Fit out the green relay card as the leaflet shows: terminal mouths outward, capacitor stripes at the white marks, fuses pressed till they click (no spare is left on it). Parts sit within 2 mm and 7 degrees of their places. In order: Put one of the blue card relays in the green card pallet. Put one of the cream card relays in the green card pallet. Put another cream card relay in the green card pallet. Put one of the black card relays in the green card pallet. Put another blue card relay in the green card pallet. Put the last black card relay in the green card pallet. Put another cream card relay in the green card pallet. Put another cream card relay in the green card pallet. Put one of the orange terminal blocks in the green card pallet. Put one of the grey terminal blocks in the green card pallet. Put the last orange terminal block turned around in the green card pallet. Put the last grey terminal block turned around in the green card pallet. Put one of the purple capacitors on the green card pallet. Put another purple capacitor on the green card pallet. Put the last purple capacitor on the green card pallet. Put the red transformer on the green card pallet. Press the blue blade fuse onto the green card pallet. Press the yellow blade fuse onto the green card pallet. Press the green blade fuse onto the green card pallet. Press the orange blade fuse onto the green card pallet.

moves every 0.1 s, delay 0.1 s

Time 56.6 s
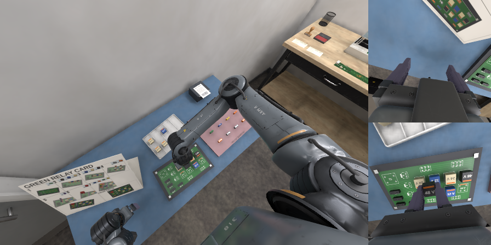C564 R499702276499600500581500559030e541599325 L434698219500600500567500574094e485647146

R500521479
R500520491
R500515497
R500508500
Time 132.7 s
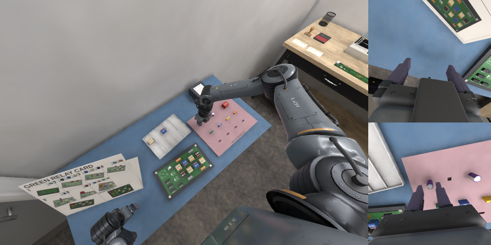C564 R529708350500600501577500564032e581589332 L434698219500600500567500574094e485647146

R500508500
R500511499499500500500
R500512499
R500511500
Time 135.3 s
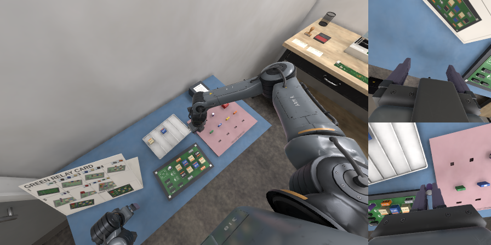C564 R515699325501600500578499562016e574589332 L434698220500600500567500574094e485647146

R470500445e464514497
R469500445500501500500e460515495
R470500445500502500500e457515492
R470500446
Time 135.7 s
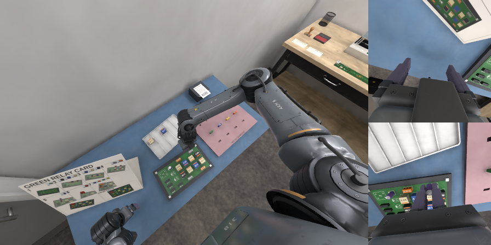C564 R501699300500600500580500560016e556595330 L434698219500600500567500574094e485647146

R470500447499501500500
R471501448499502500500
R476505456
R482511467
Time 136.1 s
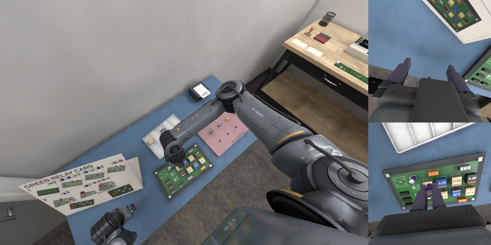C564 R488699277500600499582500558016e537603322 L433698219500600500567500574094e485647146

R489518481
R495524491
R499521497
R500515499
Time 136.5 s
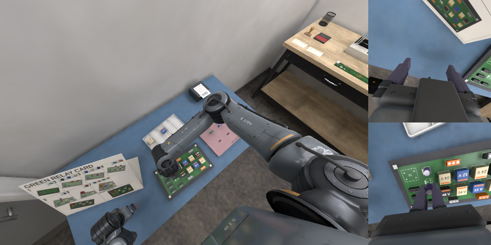C564 R484708269501600499582500558016e532609316 L434698219500600500567500574094e485647146

hold
R500502501
R500500501
hold
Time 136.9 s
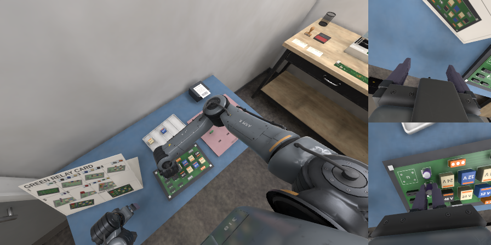C564 R484711269500600499582500558016e533610316 L434698219500600500567500574094e485647146

hold
hold
R500500500501501500500
hold
R500500499500500500500
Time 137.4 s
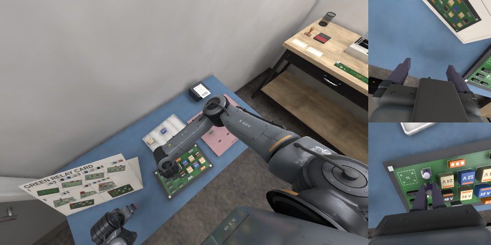C564 R484711269500600500582500557016e532610316 L434698219500600500567500574094e485647146

hold
hold
R500503501
R501505501
R501506500
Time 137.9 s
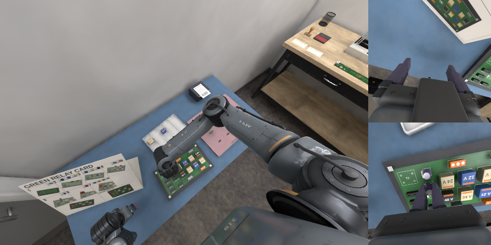C564 R484712269500600500582500557016e533610315 L434698219500600500567500574094e485647146

R500505500
R500505500
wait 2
R500503500
R499501500
hold
R498501500
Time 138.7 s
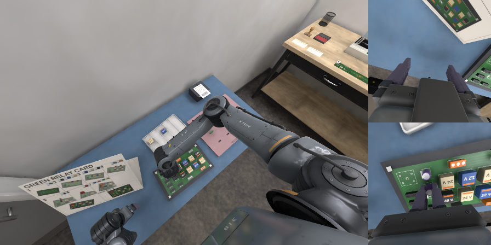C564 R484712269500600500582500557016e532610315 L434698219500600500567500574094e485647146

R499500499
R500500498
R501500498
R502500500
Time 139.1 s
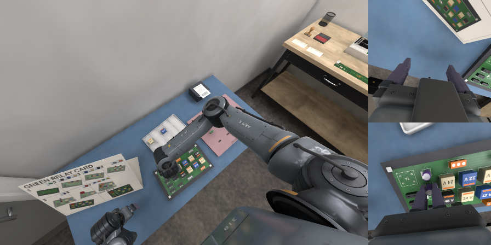C564 R484712269500600500582500557016e532610315 L434698220500600500567500574094e485647146

R501500501
R500500501
R499500500
R498500500
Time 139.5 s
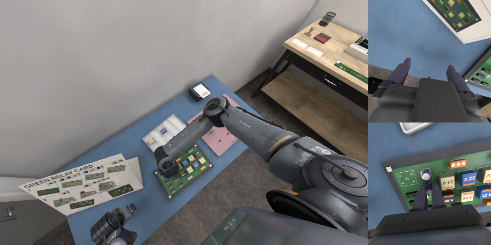C564 R484712269500600499582500557016e533610315 L434698219500600500567500574094e485647146

R499502499
R500504499
R501504499
hold
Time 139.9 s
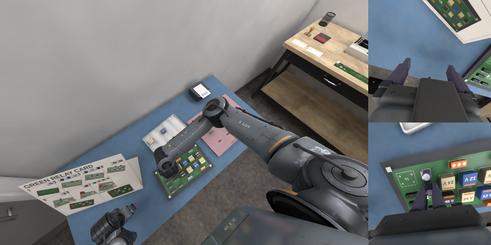C564 R484713269500600500582500557016e532611315 L434698219500600500567500574094e485647146

hold
R500501500499500500510
R500501500499500500508
hold
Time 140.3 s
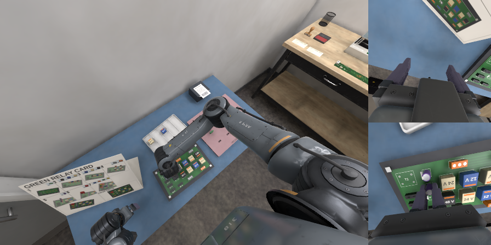C564 R484713269500600499582501557016e533611315 L434698219500600500567500574094e485647146

hold
hold
hold
hold
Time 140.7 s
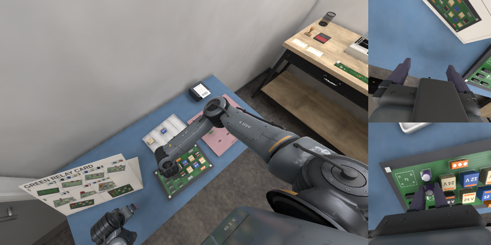C564 R484714269500600499582501557024e533611315 L434698219500600500567500574094e485647146

hold
R500493500e496493502
R501485501e497489505
R506476509e506486511
R513472519500499500500
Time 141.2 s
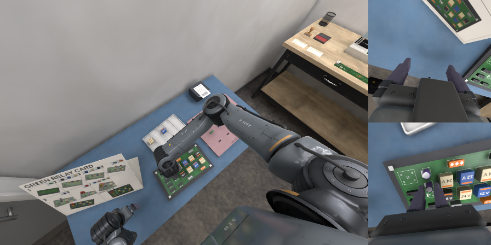C564 R485707271500600499582501557024e534607318 L433698219500600500567500574094e485647146

R524481536
R533494550500499499508
R538500555500499499500
R538501555500499500500
